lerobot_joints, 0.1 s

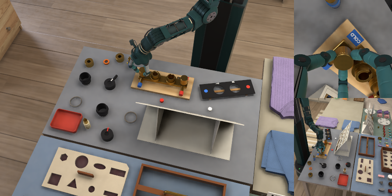R joints 32 3 92 -23 -61 -143, 382 -233 72, 0 0 -100, -44 90 0, 31, tips 0 -23 152, 21 12 152, -20 12 152. Torso joints 839. Base. Camera 1197 227 1321, -46 -25 -85, -43 90 -3
{"j1.pos": 31.9, "j2.pos": 3.4, "j3.pos": 91.7, "j4.pos": -22.9, "j5.pos": -61.5, "j6.pos": -143.1, "grip.pos": 21, "thumb_x.pos": 0.0, "thumb_y.pos": -23.3, "thumb_z.pos": 152.1, "index_x.pos": 21.4, "index_y.pos": 12.4, "index_z.pos": 152.2, "middle_x.pos": -20.2, "middle_y.pos": 11.7, "middle_z.pos": 152.0, "t1.pos": 838.8, "forward.pos": 0.0, "left.pos": 0.0, "turn_left.pos": 0.0}

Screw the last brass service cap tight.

{"j1.pos": 29.6, "j2.pos": 5.0, "j3.pos": 89.7, "j4.pos": -30.5, "j5.pos": -67.8, "j6.pos": -128.3, "grip.pos": 11, "thumb_x.pos": 0.0, "thumb_y.pos": -13.6, "thumb_z.pos": 148.2, "index_x.pos": 9.1, "index_y.pos": 5.4, "index_z.pos": 146.8, "middle_x.pos": -9.9, "middle_y.pos": 6.1, "middle_z.pos": 147.6, "t1.pos": 838.8, "forward.pos": 0.0, "left.pos": 0.0, "turn_left.pos": 0.0}
